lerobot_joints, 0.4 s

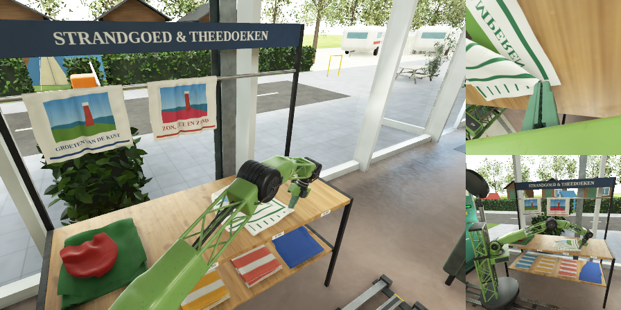R joints 17 66 47 8 87 -69, 1033 -262 797, -29 24 -93, 71 -60 -38, 2. Torso joints 547. Base. Camera -6 -406 1633, 81 37 -46, 41 -91 0
{"j1.pos": 17.0, "j2.pos": 66.4, "j3.pos": 47.0, "j4.pos": 8.4, "j5.pos": 87.2, "j6.pos": -69.0, "grip.pos": 2, "t1.pos": 546.9, "forward.pos": 0.0, "left.pos": 0.0, "turn_left.pos": 0.0}

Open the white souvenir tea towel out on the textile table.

{"j1.pos": 17.1, "j2.pos": 67.2, "j3.pos": 46.4, "j4.pos": 8.4, "j5.pos": 86.9, "j6.pos": -68.9, "grip.pos": 0, "t1.pos": 546.9, "forward.pos": 0.0, "left.pos": 0.0, "turn_left.pos": 0.0}
